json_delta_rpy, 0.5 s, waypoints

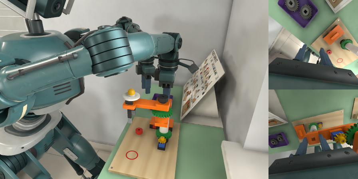R 436 108 918, 1 1 -100, 0 -100 -1, 39. L 327 269 878, 0 0 -100, 49 -87 0, 46. Base. Camera 483 -530 1253, -23 88 -42, 97 25 0

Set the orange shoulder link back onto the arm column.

{"right": {"position": {"x": -1.7, "y": -1.4, "z": -5.5}, "rotation": {"roll": -0.6, "pitch": 0.4, "yaw": -0.2}, "grip": 0.27}, "left": {"position": {"x": 0.0, "y": 0.0, "z": 0.2}, "rotation": {"roll": 0.0, "pitch": 0.0, "yaw": 0.5}}, "base": {"forward": -0.1, "left": 0.0, "turn_left": 0.0}}
